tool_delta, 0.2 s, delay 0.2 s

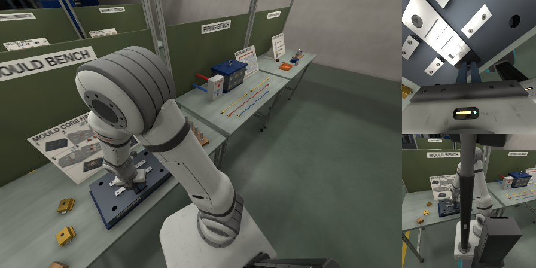R -291 632 250, 0 100 1, 99 0 16, 9. Base. Head -29 47. Camera 714, 0 73 68, 100 0 0

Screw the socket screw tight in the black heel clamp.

R501501501500500605491 B500500500 E500501
